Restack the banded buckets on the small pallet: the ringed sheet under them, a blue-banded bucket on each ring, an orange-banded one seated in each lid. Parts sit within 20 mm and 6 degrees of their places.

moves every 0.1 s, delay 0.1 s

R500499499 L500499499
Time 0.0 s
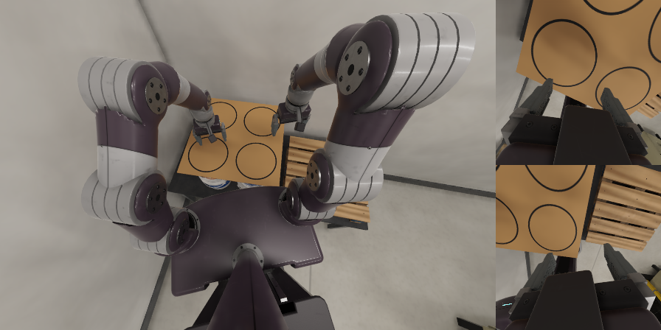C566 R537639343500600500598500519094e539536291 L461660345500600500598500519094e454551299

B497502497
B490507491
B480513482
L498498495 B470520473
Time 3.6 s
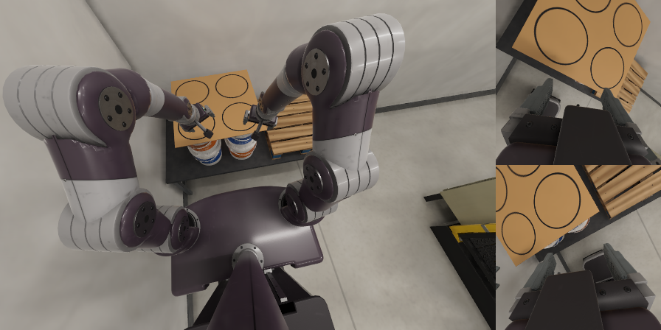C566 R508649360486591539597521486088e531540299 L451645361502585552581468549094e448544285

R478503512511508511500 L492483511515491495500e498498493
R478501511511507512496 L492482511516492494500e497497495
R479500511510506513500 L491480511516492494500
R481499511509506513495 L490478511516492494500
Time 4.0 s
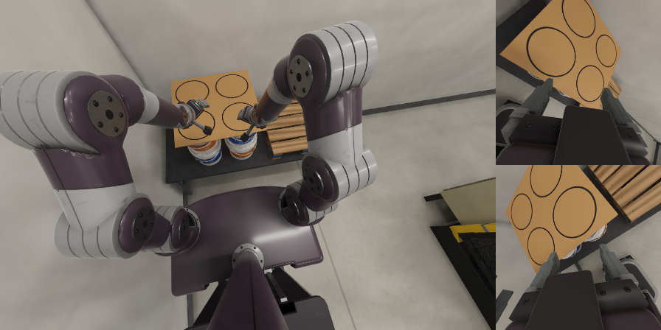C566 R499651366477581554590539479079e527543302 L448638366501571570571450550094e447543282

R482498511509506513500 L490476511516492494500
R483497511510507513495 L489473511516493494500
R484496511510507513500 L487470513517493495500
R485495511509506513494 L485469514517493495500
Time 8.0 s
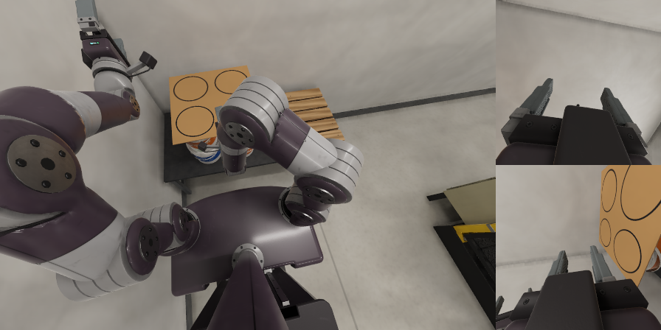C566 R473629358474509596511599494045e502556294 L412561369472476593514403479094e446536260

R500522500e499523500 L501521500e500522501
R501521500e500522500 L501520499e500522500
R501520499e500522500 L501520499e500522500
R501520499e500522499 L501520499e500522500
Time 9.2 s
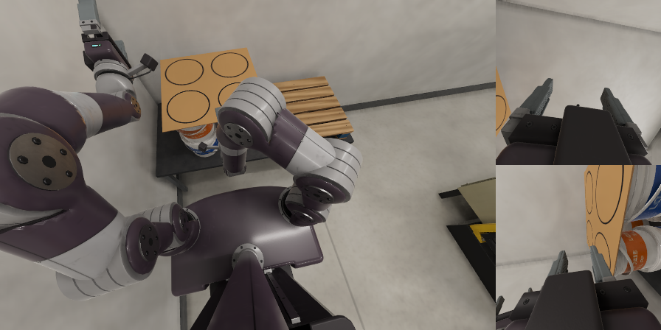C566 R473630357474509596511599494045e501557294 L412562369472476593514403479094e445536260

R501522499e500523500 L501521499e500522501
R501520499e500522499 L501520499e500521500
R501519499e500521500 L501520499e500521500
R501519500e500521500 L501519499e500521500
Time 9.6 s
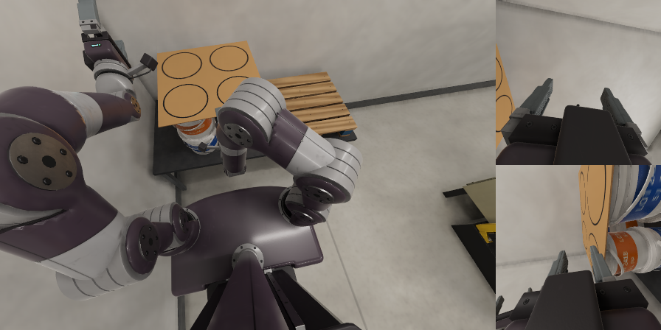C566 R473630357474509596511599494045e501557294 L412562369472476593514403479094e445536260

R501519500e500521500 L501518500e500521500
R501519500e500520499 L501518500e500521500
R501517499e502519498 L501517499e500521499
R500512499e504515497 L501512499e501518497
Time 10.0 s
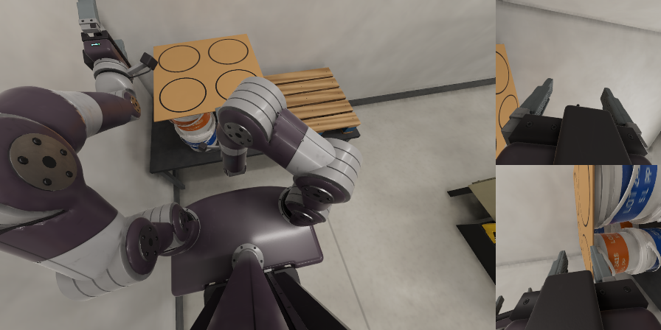C566 R474630358474509596511599494045e501556294 L412561369472476593514403479094e445536260

R500506499e502509498 L501506499e501511498
Re500504500
hold
R501501500
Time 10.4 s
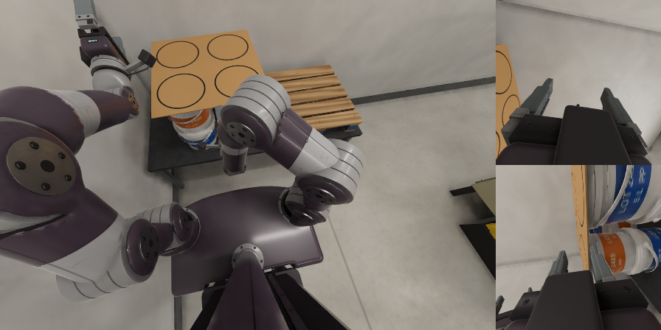C566 R473628357474509596511599494045e503556293 L412560369472476593514403479094e446537259

hold
hold
R495507507502502503500
R488514515504503506500
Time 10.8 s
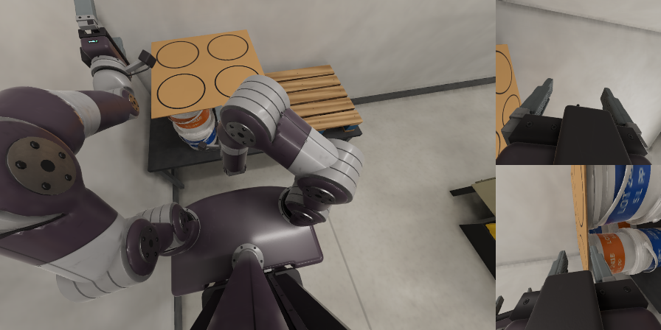C566 R473628358474508596511599494045e502556293 L412560369472476593514403479094e446537259

R485517521504503507500
R486515524504502507500
R490510525503501505500
R493505524
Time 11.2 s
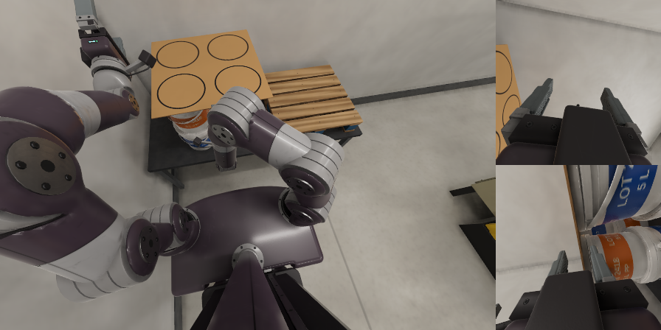C566 R467635367478500598501600500045e495567300 L412560369472476593514403479094e446537259

R495501521
R497499516
R499499508
R500499502
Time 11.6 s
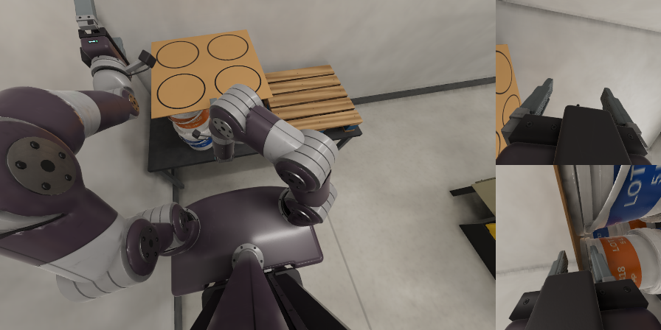C566 R465636376478500598500600500045e494571306 L412560369472476593514403479094e446537259

hold
R501499499500500500460
R501500499500500500460
R501499499500500500473
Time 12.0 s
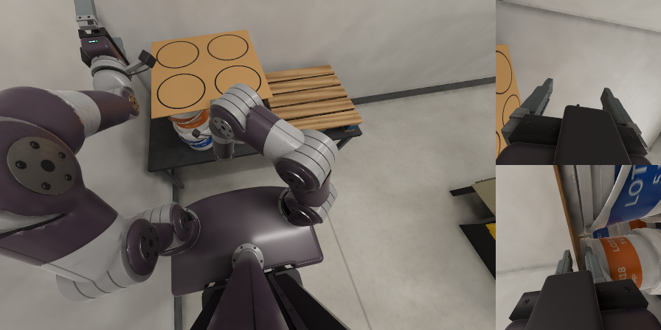C566 R465636376478500598500600500012e494571306 L412560369472476593514403479094e446537259

hold
hold
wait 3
R501492500
R503484500
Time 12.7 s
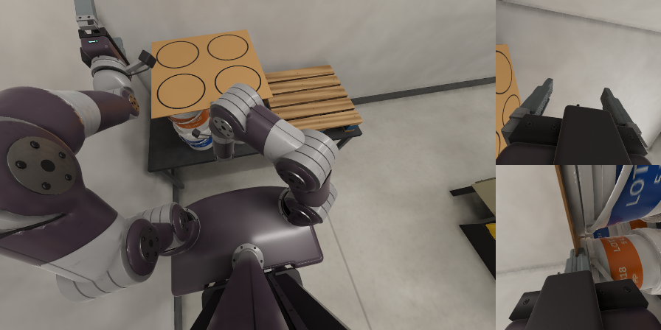C566 R465635376478500598500600500004e495570306 L412560369472476593514403479094e446537259

R514478503
R528480505502501501500
R541487507
R550495509
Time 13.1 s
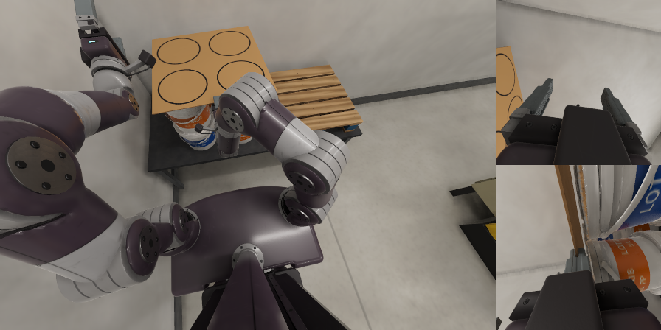C566 R471629377477501597501600499004e501563305 L412560369472476593514403479094e446537259

R555498510
R556499509
R556498509
R556499509
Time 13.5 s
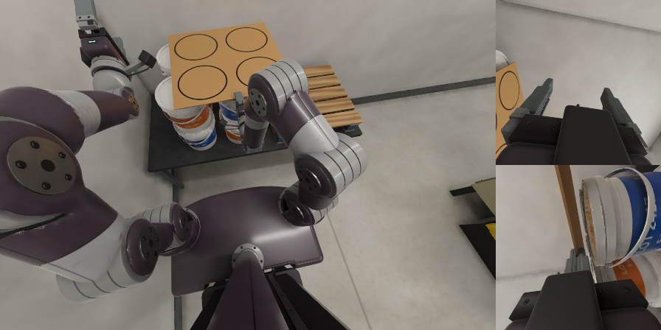C566 R492628381476501597500600499004e515561311 L412560369472476593514403479094e446537259

R556500509
R556500509
R556499509
R556498510
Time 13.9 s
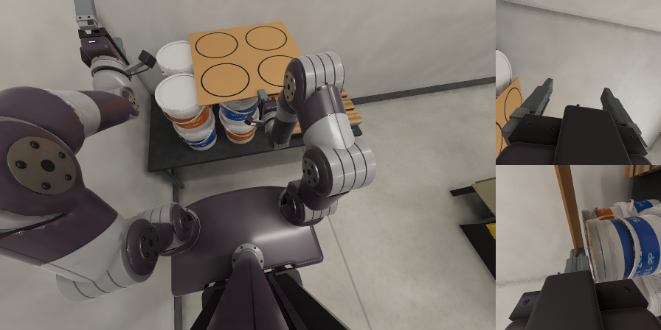C566 R515628385476501597500600499004e532560316 L412560369472476593514403479094e446537259

R555498511501504501500
R555499511
R555499511502503500500
R556499511
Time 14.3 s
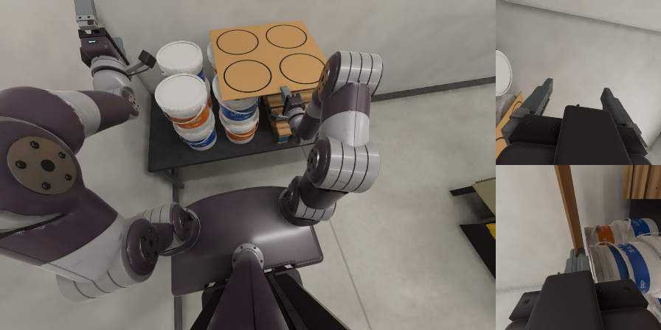C566 R538628389477501597500600499004e549561317 L412560369472476593514403479094e445537259

R555499510
R554501510
R554503510
R554507509501503500500
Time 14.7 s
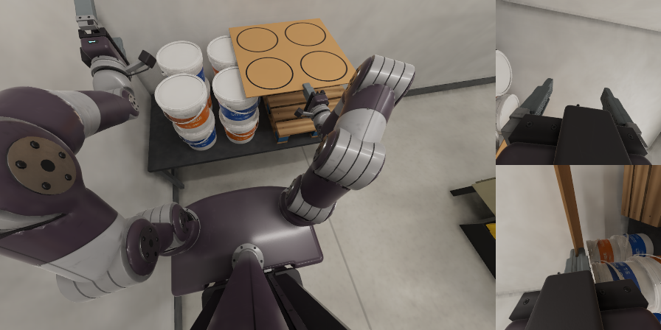C566 R561629394477500597500600499004e564564317 L412560369472476593514403479094e445537259

R551513508
R548519509
R542528509
R538535508
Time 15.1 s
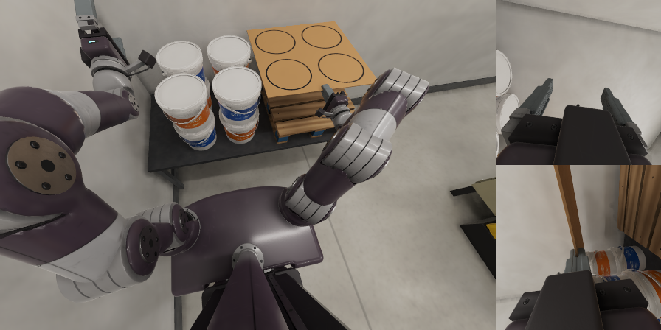C566 R583635398478501598500600499004e578573318 L412560369472476593514403479094e445537259

R532541506501503500500
R527545504
R520548503
R515551503
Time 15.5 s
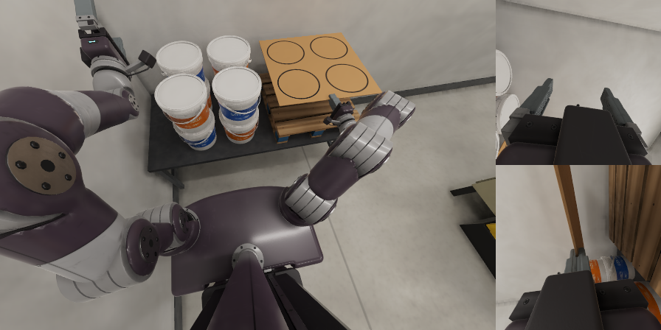C566 R598652401480500598500600500004e588591321 L412560369472476593514403479094e445537259

R512553503
R510553502
R508549500
R508545500501502501500
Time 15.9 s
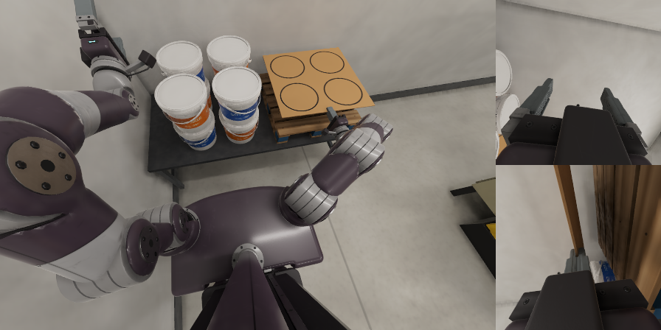C566 R604675402480500598500600500004e593614323 L412560369472476593514403479094e445537259

R506536500
R504528500
R501514500
hold
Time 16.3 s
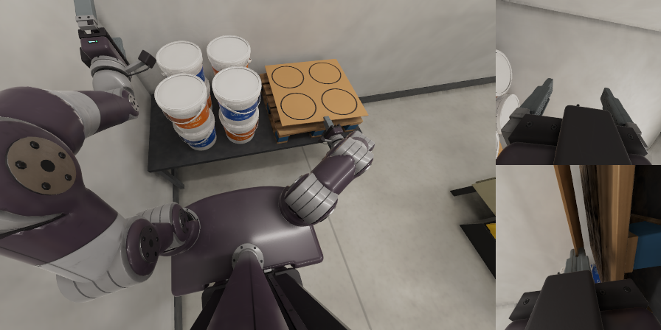C566 R608691402481500598500600500004e593632321 L412560369472476593514403479094e445537259

hold
hold
hold
hold
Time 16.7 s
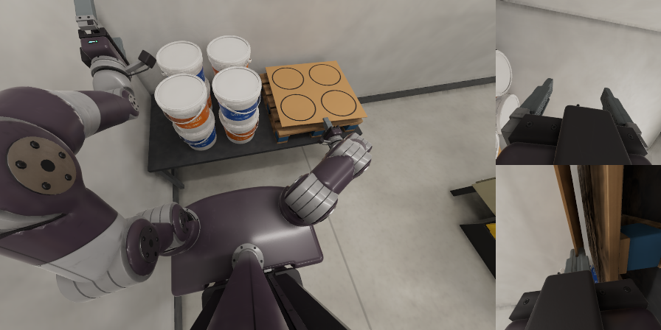C566 R608693403481500598500600500004e593634321 L412560369472476593514403479094e445537259

R498497500
hold
hold
hold
R499501499501499500500
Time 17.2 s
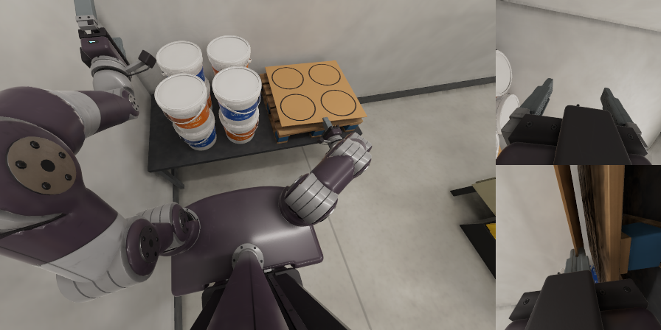C566 R607693403481500598500600500004e593633321 L412560369472476593514403479094e445537259

R499504500500498499500
R500506500499497499500
R500506500499498500500
R500507499500499500500
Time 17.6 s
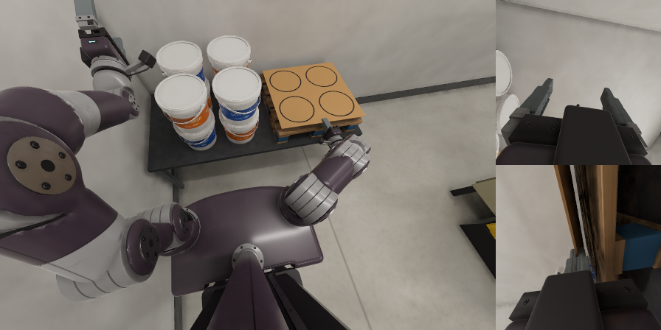C566 R607695403477503597501600497004e593636321 L412560369472476593514403479094e445537259

R499507499500499500500
hold
R500499500
hold
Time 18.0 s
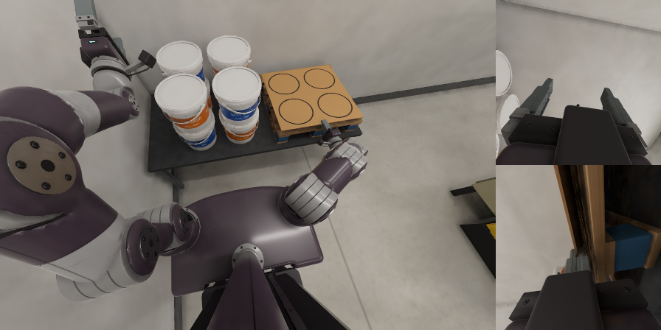C566 R607698403476504597501600496004e593639320 L412560369472476593514403479094e445537259

hold
R499498499500500500527
hold
hold
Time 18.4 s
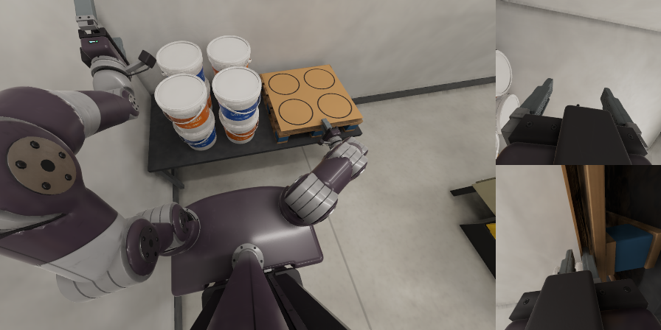C566 R607698403476504597501600496028e593639320 L412560369472476593514403479094e445537259

hold
R500501499499500500500
R500501500493500499500
R499501500487500497500
